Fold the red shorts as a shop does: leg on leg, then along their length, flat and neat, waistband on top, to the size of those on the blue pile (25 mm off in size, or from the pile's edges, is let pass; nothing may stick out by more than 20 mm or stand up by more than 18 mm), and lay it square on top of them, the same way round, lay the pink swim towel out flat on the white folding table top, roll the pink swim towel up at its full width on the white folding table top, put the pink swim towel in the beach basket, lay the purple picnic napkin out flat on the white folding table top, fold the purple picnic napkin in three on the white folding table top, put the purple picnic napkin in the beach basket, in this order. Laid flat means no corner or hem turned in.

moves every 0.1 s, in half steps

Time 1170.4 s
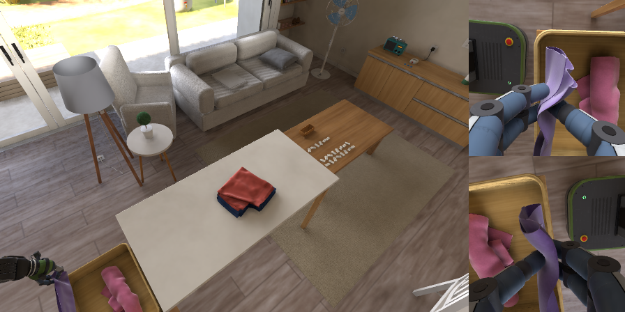C548 R360797277499600500417500444000t500491646i512505648m488506648e298749196 L324797332500600500583500556000t500506646i512494647m488492648e226749302

B504476522
B503480517
B502485513
B501490509
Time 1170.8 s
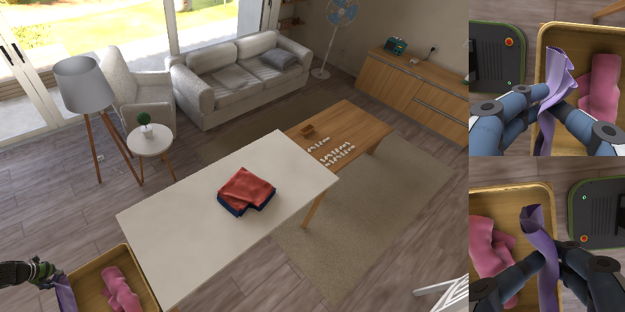C548 R365797276499600500421500439000t500491646i512505648m488506648e307749191 L326797328500600500579500561000t500506646i512494647m488492648e229749293

B501495505
hold
hold
hold
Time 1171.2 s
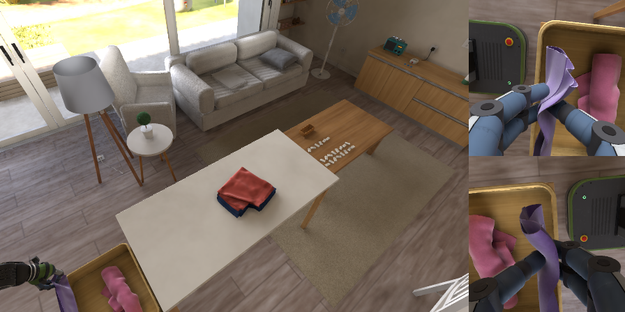C548 R366797276500600500422500438000t500491646i512505648m488506648e308749191 L326797328500600500578500562000t500506646i512494647m488492648e230749292

hold
hold
hold
hold
